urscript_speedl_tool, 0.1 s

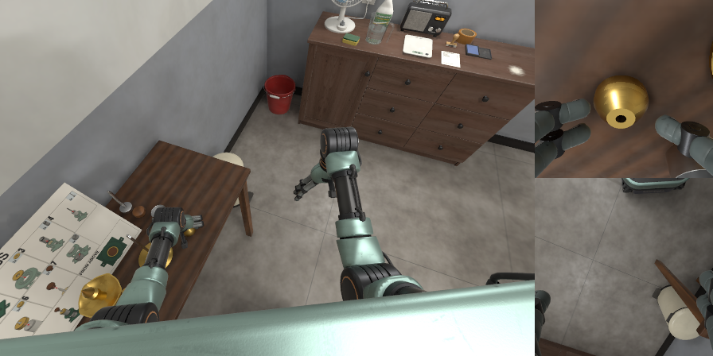R 165 675 378, 0 100 0, -100 0 -10, 126, tips 0 -75 146, 12 74 147, -12 74 147. L -303 883 345, -11 95 28, -95 -2 -30, 53, tips 0 35 136, 12 -35 138, -12 -35 138. Base. Camera 1693, 0 84 54, 100 0 0

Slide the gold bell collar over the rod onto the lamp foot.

speedl(in_tool([0.000, 0.000, 0.000, 0.00, 0.00, 0.00]), a=5) # right
rq_move(0) # right
set_thumb([0.000, 0.000, 0.000]) # right
set_index([0.000, 0.000, 0.000]) # right
set_middle([0.000, 0.000, 0.000]) # right
speedl(in_tool([0.019, 0.000, 0.065, 0.00, 0.00, 0.00]), a=5) # left
rq_move(158) # left
set_thumb([0.000, -0.036, 0.034]) # left
set_index([0.000, 0.025, 0.028]) # left
set_middle([0.000, 0.025, 0.028]) # left
set_base([0.000, 0.000, 0.00])
